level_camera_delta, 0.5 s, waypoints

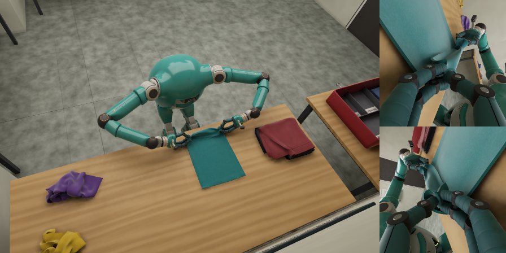R 89 1288 756, 87 35 35, -15 86 -50, 1, tips 0 -15 146, 12 4 146, -12 2 147. L 310 1287 843, -87 34 -35, -44 -86 26, 0, tips 0 9 144, 12 -2 146, -12 6 142. Base. Camera 2130, 7 83 55, 100 -8 0

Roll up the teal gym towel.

R501502497534514514499t500515494i500490496m500488494 L501501496535486513500t500490495i500509495m500501500
